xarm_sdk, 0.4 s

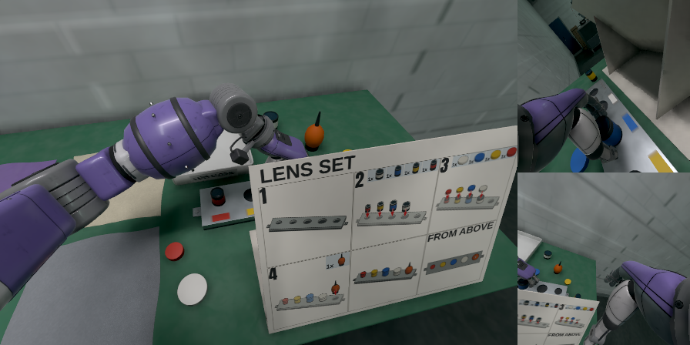R 411 -258 444, 0 0 -100, 100 0 0, 96, tips 15 -12 123, 21 106 124, 4 106 125, -13 107 122. L 504 26 56, 0 0 -100, -34 94 0, 60, tips 15 -9 125, 24 -84 125, 7 -84 125, -10 -41 64. Base. Head 12 50. Camera 163 16 484, 63 13 -77, 21 -98 0
right.set_servo_cartesian([411.3, -257.5, 444.1, 179.9, 0.1, 90.0])
right.set_gripper_position(850)
right.move_thumb(15.0, -12.0, 123.1)
right.move_index(21.1, 105.7, 124.2)
right.move_middle(4.0, 106.2, 125.3)
right.move_ring(-12.5, 106.7, 121.6)
left.set_servo_cartesian([504.3, 25.7, 56.0, 179.9, -0.2, -160.1])
left.set_gripper_position(530)
left.move_thumb(14.9, -9.5, 124.8)
left.move_index(23.9, -84.5, 125.5)
left.move_middle(6.5, -84.1, 125.3)
left.move_ring(-9.8, -40.7, 63.7)
base.move(0.0, 0.0, 0.0)
head.move(12.0, 50.1)

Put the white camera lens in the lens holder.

right.set_servo_cartesian([411.6, -257.5, 443.8, 179.9, 0.1, 90.0])
right.move_thumb(14.9, -11.9, 123.1)
right.move_ring(-12.5, 106.6, 121.7)
left.set_servo_cartesian([506.6, 27.2, 71.8, 179.9, -0.2, -160.1])
left.set_gripper_position(537)
left.move_thumb(14.8, -9.4, 124.8)
left.move_middle(6.5, -84.4, 125.3)
left.move_ring(-9.9, -40.6, 65.6)
